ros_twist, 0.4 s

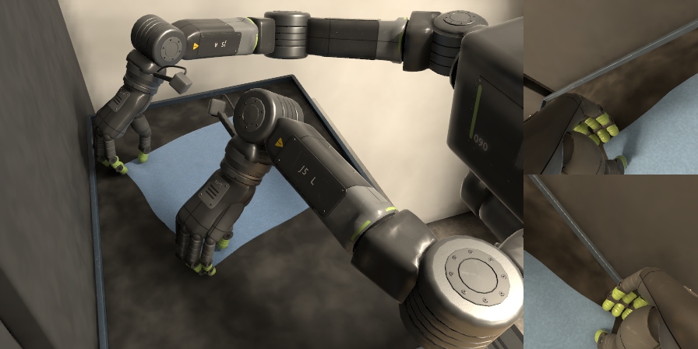R 670 -248 15, 0 0 -100, 94 33 0, 26, tips 15 27 124, 21 67 126, 4 67 125, -12 68 122, -27 70 109. L 580 -1 15, 1 0 -100, -94 -33 -1, 26, tips 15 -26 124, 21 -67 125, 4 -67 125, -12 -68 122, -27 -70 109. Camera 618 463 567, -19 -72 -67, -95 30 -4

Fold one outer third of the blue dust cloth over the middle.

right_twist: {linear: {x: 0.000, y: 0.001, z: -0.006}, angular: {x: 0.00, y: 0.00, z: 0.00}}
right_gripper: {position: 0.026}
right_thumb: {thumb_x: 0.000, thumb_y: 0.000, thumb_z: 0.000}
right_index: {index_x: 0.000, index_y: 0.000, index_z: 0.000}
right_middle: {middle_x: 0.000, middle_y: 0.000, middle_z: 0.000}
right_ring: {ring_x: 0.000, ring_y: 0.000, ring_z: 0.000}
right_little: {little_x: 0.000, little_y: 0.000, little_z: 0.000}
left_twist: {linear: {x: -0.002, y: 0.000, z: -0.007}, angular: {x: 0.00, y: 0.00, z: 0.00}}
left_gripper: {position: 0.026}
left_thumb: {thumb_x: 0.000, thumb_y: 0.000, thumb_z: 0.000}
left_index: {index_x: 0.000, index_y: 0.000, index_z: 0.000}
left_middle: {middle_x: 0.000, middle_y: 0.000, middle_z: 0.000}
left_ring: {ring_x: 0.000, ring_y: 0.000, ring_z: 0.000}
left_little: {little_x: 0.000, little_y: 0.000, little_z: 0.000}
